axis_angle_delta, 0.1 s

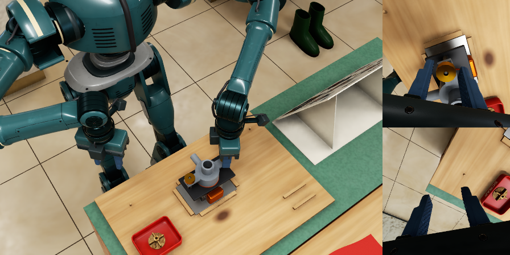R 386 -213 183, 0 0 -100, 74 68 0, 44. L 515 55 134, 0 0 -100, 83 -55 0, 37. Base. Camera 959 -367 1103, -48 34 -81, 57 82 0

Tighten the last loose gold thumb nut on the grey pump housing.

right position: 0.0 0.0 0.0
left position: 0.0 0.0 0.0; rotation: 0.00 0.00 1.00 26.7
base: 0.0 0.0 0.0
